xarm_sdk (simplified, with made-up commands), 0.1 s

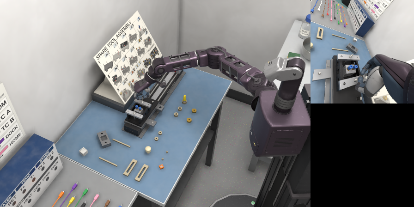R 556 -386 996, 0 0 -100, 97 26 0, 2, tips 15 26 90, 16 45 91, 6 37 56, -8 35 50, -18 34 46. Base. Camera 513 865 2391, -1 -66 -75, -100 3 -2
arm.set_servo_cartesian([556.3, -385.7, 996.4, -179.9, -0.3, 105.0])
arm.set_gripper_position(22)
arm.move_thumb(14.6, 26.5, 90.5)
arm.move_index(15.7, 44.9, 91.4)
arm.move_middle(5.9, 37.4, 56.5)
arm.move_ring(-8.0, 35.2, 50.4)
arm.move_little(-17.9, 33.9, 46.1)
base.move(0.0, 0.0, 0.0)

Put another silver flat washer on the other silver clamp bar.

arm.set_servo_cartesian([558.2, -389.6, 984.6, -179.9, -0.1, 104.9])
arm.set_gripper_position(0)
arm.move_thumb(15.3, 30.3, 88.6)
arm.move_index(15.7, 42.5, 90.2)
arm.move_middle(5.8, 37.4, 56.4)
arm.move_ring(-8.0, 35.3, 50.2)
arm.move_little(-17.6, 33.9, 46.0)
